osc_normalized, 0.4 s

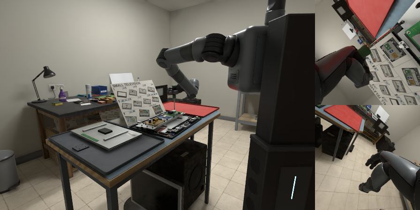R 469 -516 184, 0 0 -100, 84 55 0, 63, tips 16 7 123, 27 86 125, 6 86 125, -16 86 121. L 593 412 174, -16 97 -16, -97 -13 19, 0, tips 23 -35 95, 24 -40 69, 6 -40 66, -13 -38 60. Base. Camera -683 454 370, 98 1 -22, 1 -100 -1

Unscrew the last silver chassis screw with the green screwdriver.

[0.000, 0.000, 0.000, 0.000, 0.000, 0.000, -0.29, 0.000, 0.000, 0.000, 0.000, 0.000, 0.000, 0.000, 0.000, 0.000, 0.000, 0.000, 0.000, -0.122, -0.033, -0.001, -0.004, -0.003, 0.473, 1.00, 0.000, 0.000, 0.000, 0.000, 0.000, 0.000, 0.000, -0.004, -0.013, 0.001, -0.002, -0.007, 0.000, 0.000, 0.000]
